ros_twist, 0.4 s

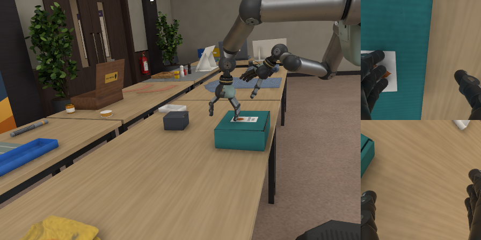R 519 -277 188, 66 -12 -74, 38 -79 47, 126, tips 0 -76 145, 23 74 147, 0 74 147, -23 74 147. L 596 -9 112, 12 0 -99, 99 -1 12, 99, tips 0 59 145, 23 -58 146, 0 -58 146, -23 -57 146. Base. Camera 297 1179 480, 38 -88 -30, -92 -37 -9

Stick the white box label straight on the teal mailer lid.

right_twist: {linear: {x: 0.000, y: 0.000, z: 0.000}, angular: {x: 0.00, y: 0.00, z: 0.00}}
right_gripper: {position: 0.126}
right_thumb: {thumb_x: 0.000, thumb_y: 0.000, thumb_z: 0.000}
right_index: {index_x: 0.000, index_y: 0.000, index_z: 0.000}
right_middle: {middle_x: 0.000, middle_y: 0.000, middle_z: 0.000}
right_ring: {ring_x: 0.000, ring_y: 0.000, ring_z: 0.000}
left_twist: {linear: {x: 0.030, y: -0.027, z: -0.002}, angular: {x: 0.00, y: 0.00, z: 0.00}}
left_gripper: {position: 0.099}
left_thumb: {thumb_x: 0.000, thumb_y: 0.000, thumb_z: 0.000}
left_index: {index_x: 0.000, index_y: 0.000, index_z: 0.000}
left_middle: {middle_x: 0.000, middle_y: 0.000, middle_z: 0.000}
left_ring: {ring_x: 0.000, ring_y: 0.000, ring_z: 0.000}
cmd_vel: {linear: {x: 0.000, y: 0.000}, angular: {z: 0.000}}
